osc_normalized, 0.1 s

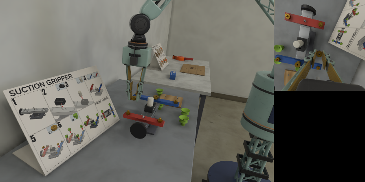R 392 -752 133, 1 -1 -100, 7 -100 1, 27. Base. Camera 1178 -485 500, -88 -28 -38, -33 94 6

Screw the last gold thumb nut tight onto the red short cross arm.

[0.049, 0.034, 0.070, -0.003, -0.001, 0.219, 0.80, 0.000, 0.000, 0.000]
